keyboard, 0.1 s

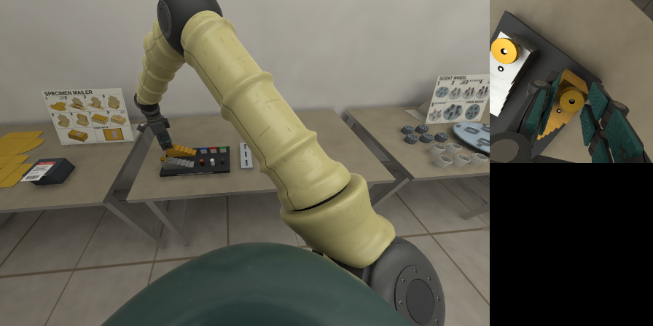R -406 551 648, 0 100 0, -40 0 91, 37. Base. Head -28 47. Camera 654, 0 73 68, 100 0 0

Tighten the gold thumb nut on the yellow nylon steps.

> q12
